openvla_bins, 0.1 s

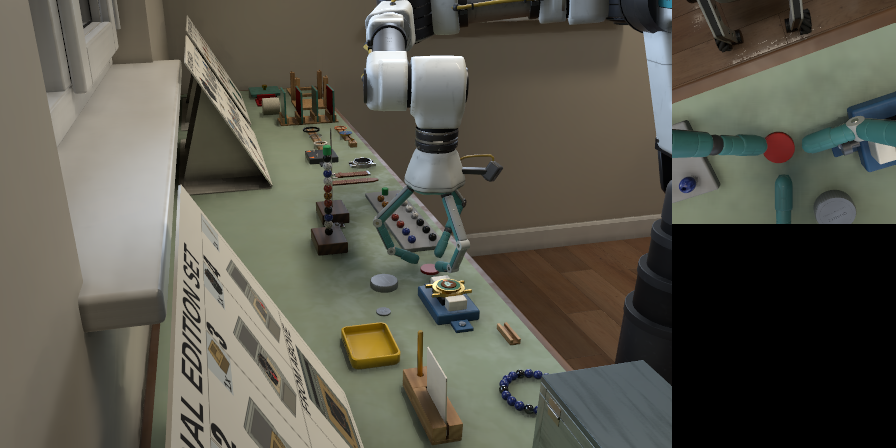R 145 78 992, 2 92 40, -61 33 -72, 34, tips 0 -22 166, 20 12 167, -21 12 168. Camera 1213, -2 -92 -40

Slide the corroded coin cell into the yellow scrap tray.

129 126 115 128 129 126 50 128 128 128 128 128 128 128 128 128
